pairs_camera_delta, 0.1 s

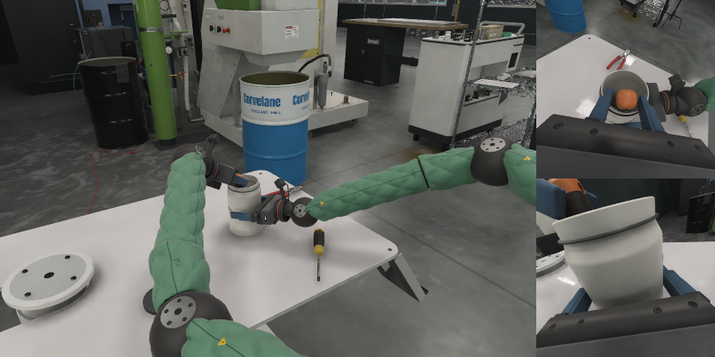R -79 89 1195, -90 -5 44, 42 -41 81, 100. L -93 5 1122, 50 23 83, 80 23 -55, 44. Camera 695, -2 -89 -45

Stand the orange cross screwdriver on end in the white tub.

R: position x=+0 y=+1 z=+0 rotation rx=-0.2 ry=+0.1 rz=-0.1 grip=-9 | L: position x=-3 y=-3 z=-5 rotation rx=+0.0 ry=+0.0 rz=+0.0
